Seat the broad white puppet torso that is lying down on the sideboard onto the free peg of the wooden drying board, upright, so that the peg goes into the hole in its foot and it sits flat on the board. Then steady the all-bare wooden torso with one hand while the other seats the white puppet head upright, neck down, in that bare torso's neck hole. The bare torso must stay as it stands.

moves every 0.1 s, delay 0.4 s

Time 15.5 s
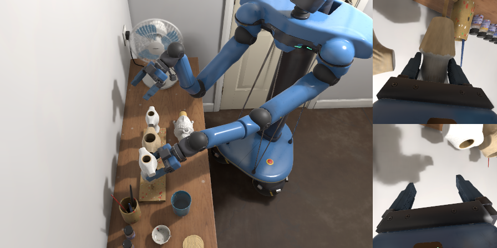C552 R452724470431554452558500418094e517765518 L463747385414535463539500408061e581742447

hold
L501505500
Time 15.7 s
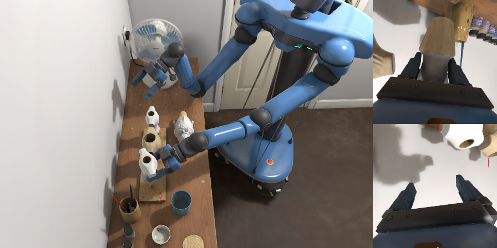C552 R452724470431554452558500418094e517765518 L463748385414534463539500408061e582742447

L500512500
L500519500
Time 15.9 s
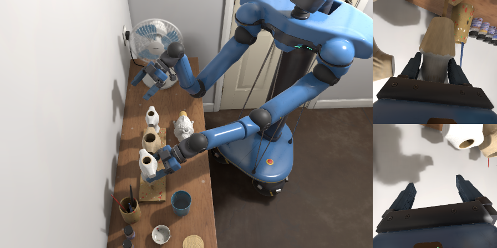C552 R452724470431554452558500418094e517765518 L463749385414535463539500408061e582742447

L501522501
L501523501
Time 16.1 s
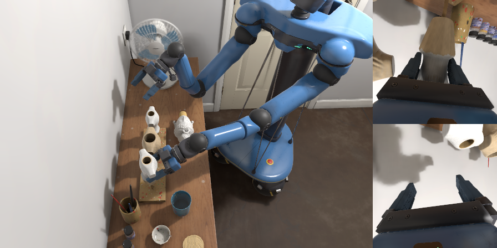C552 R452724470431554452558500418094e517765518 L463749385414534463539500408061e582742447

L500520500
L500515500
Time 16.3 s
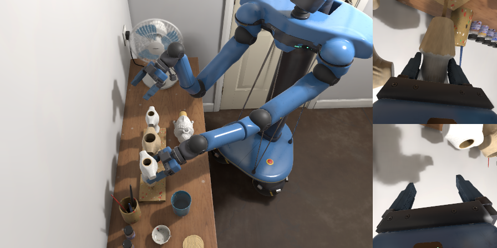C552 R452724470431554452558500418094e517765518 L463751385414535463539500408061e582743447

L501511500
L501508500
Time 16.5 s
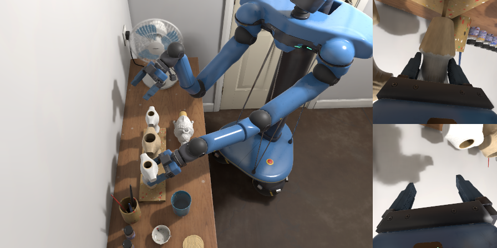C552 R452724470431554452558500418094e517765518 L463758385414535463539500408061e582745448

L501506501
L500503501
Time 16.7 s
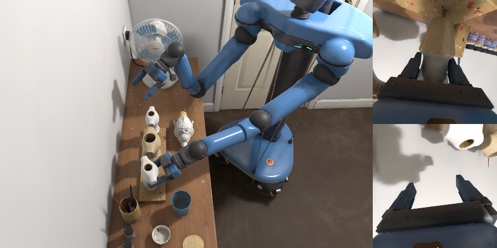C552 R452724470431554452558500418094e517765518 L463762385414535463539500408061e583746448

hold
hold
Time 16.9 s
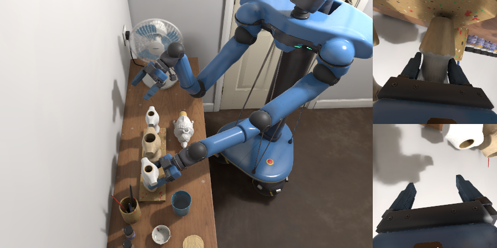C552 R452724470431554452558500418094e517765518 L463764385414534463539500408061e583746448

hold
L501499500499500500516
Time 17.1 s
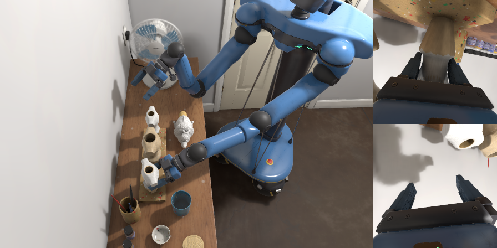C552 R452724470431554452558500418094e517765518 L463766385414535463539500408061e583747448

hold
hold
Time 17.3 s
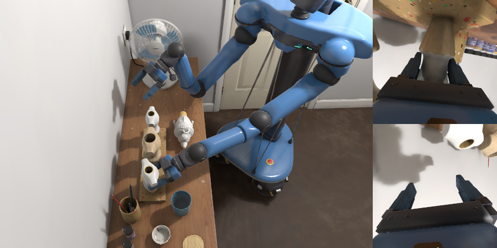C552 R452724470431554452558500418094e517765518 L463766386414534463539500408061e583746448

hold
L500500500
hold
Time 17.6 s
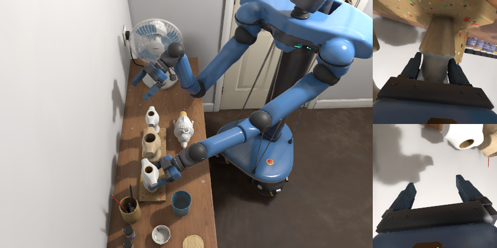C552 R452724470431554452558500418094e517765518 L463766385414534463539500408061e583747448

L505498502
L514494506
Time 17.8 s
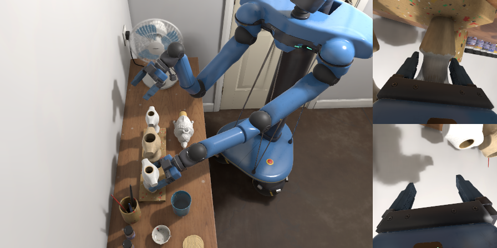C552 R452724470431554452558500418094e517765518 L463766385414534463539499408077e583747448

L523491509501500500500
L531488512505499501500
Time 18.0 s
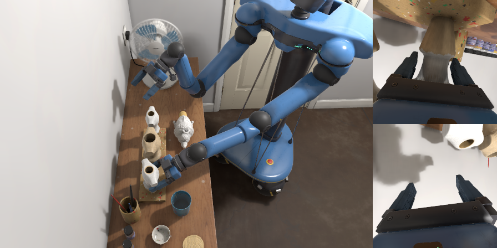C552 R452724470431554452558500418094e517765518 L463766385414534463539499408077e583747448

L537486514508499501517
L543487518516499502500
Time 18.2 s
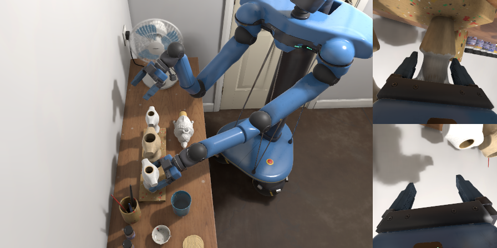C552 R452724470431554452558500418094e517765518 L464765386414534463539499408077e583749448

L548490524526499502500
L548494532532499500500
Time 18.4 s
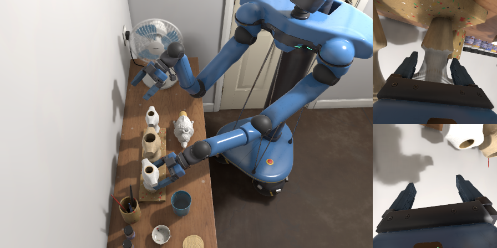C552 R451724470431554452558500418094e516765518 L467764387414534463539500408077e587758450

L544497539535500498500
L537502544535500496500
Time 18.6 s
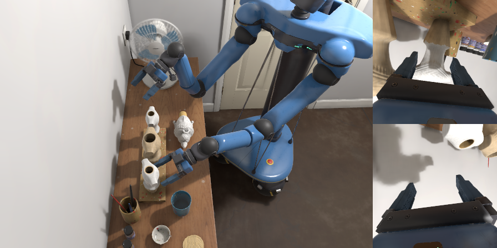C552 R452724470431554452558500418094e516765518 L477761391414536464540506409077e592766451

L529506546534500493500
L521508547532500491500
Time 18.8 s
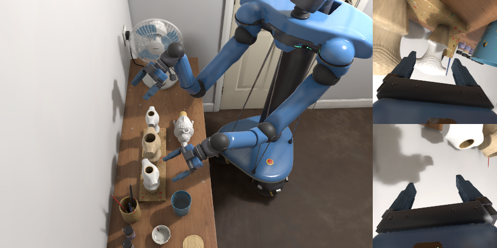C552 R452724470431554452558500418094e516765518 L485759395413539469541518410084e597773452

L513509547531500489500
L506509546531500486500
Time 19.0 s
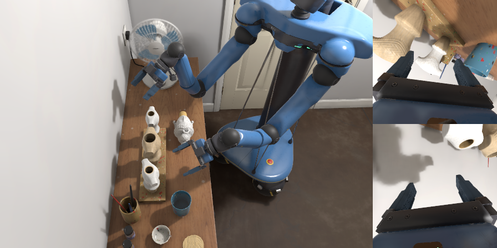C552 R452724470431554452558500418094e516765518 L495758402414546478541540418094e601777452

L502508546530499484500
L500507547528498483500
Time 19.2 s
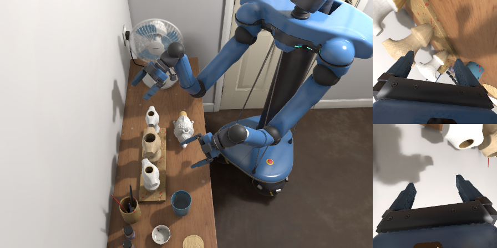C552 R452723470431554452558500418094e517765518 L504759414416554494544562435094e603779453

L499505547527498481500
L500501543523498481500
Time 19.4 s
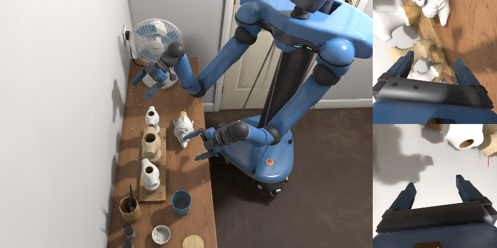C552 R452724470431554452558500418094e517765518 L507761425420560507550571451094e603780454

L502499538518498483500
L503498530513499486500
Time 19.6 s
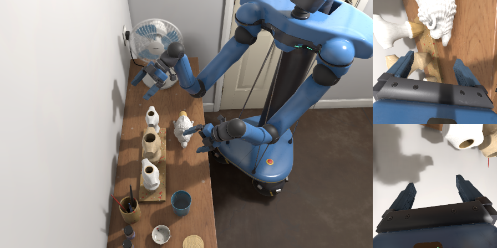C552 R452724470431554452558500418094e517765518 L508763434428566521559574468094e600778455

L504498522509499489500
L503498513505500493500
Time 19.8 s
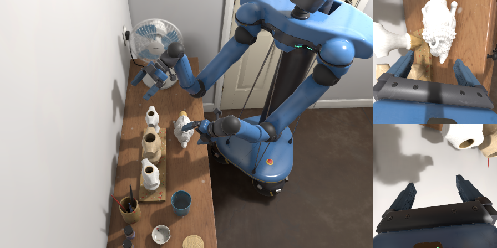C552 R452724470431554452558500418094e517765518 L508764445437570533569570484094e597775456

L501499505502500497500
hold
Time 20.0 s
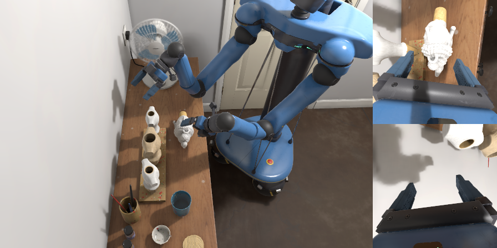C552 R452724470431554452558500418094e517765518 L508764451444572541576564493094e594773458

hold
L496507505
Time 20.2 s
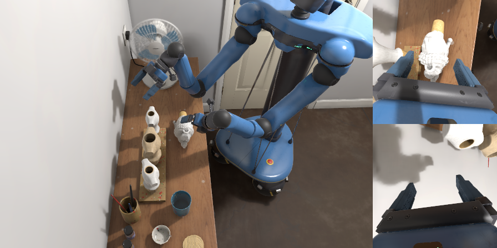C552 R452724470431554452558500418094e517765518 L509764458452574547583555500094e592772459

L491514510
L488520513
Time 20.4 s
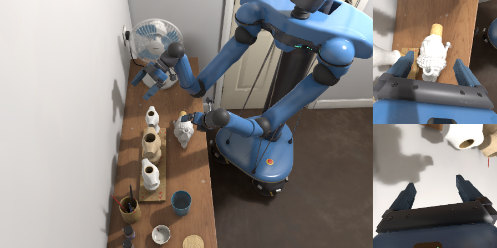C552 R452724470431554452558500418094e517765518 L509764460454574549585553501094e591771459

L487522514
L488519513
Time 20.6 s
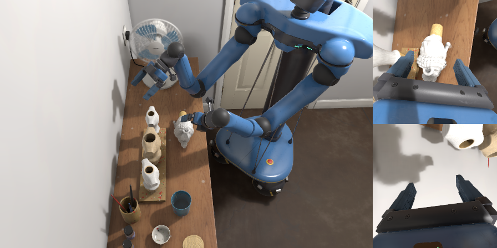C552 R452724470431554452558500418094e517765518 L509764460453574549585553501094e591771459

L491514510
L493511508
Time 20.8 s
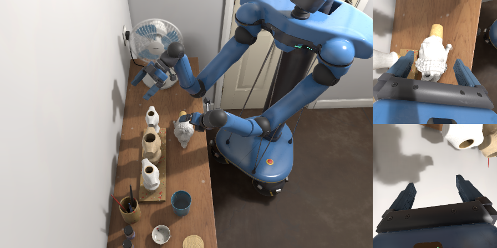C552 R452724470431554452558500418094e517765518 L507767462454574549585553501094e592772461

L494510507
L495509506
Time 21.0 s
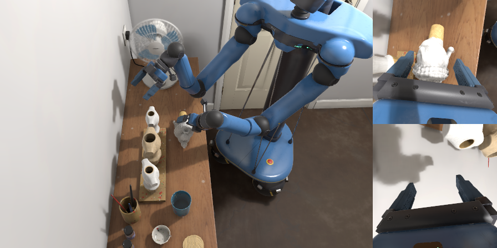C552 R452724470431554452558500418094e517765518 L503773466454574549585553501094e592773463

L496507505
L497504503
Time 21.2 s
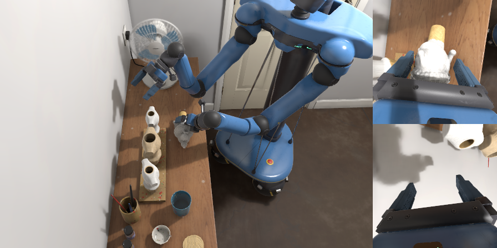C552 R452724470431554452558500418094e517765518 L502775467454574549585553501094e592774465

hold
hold
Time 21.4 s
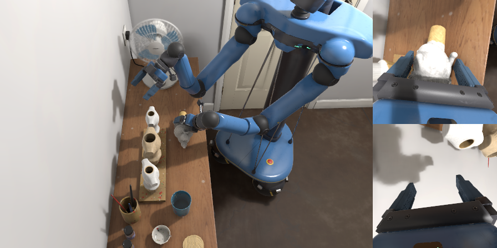C552 R452724470431554452558500418094e517765518 L500778469454574549585553501094e592775466

L501499500500500500460
L501499500500500500460
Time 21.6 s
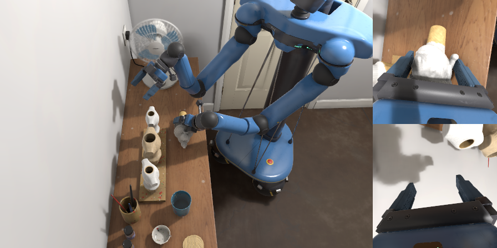C552 R452724470431554452558500418094e517765518 L499780470454574549585553501094e592775466

L500499500500500500460
hold
L500500500500500500490
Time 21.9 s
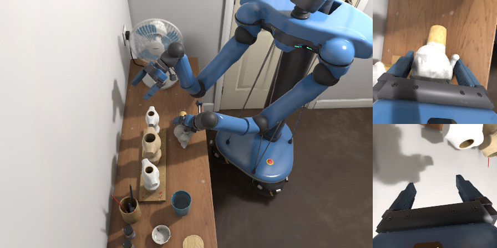C552 R452724470431554452558500418094e517765518 L499780470454574549585553501094e592775467

L500500500500500500490
L500500500500500500490
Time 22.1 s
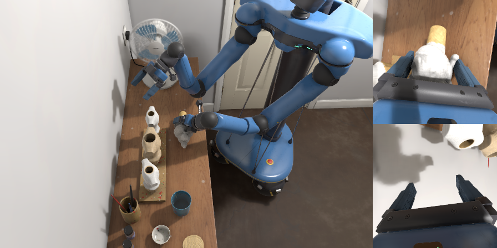C552 R452724470431554452558500418094e517765518 L499780470454574549585553501093e592775467

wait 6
L500501500
hold
hold
L498488496499501501500
L495474491497503504500
L491460486495506508500
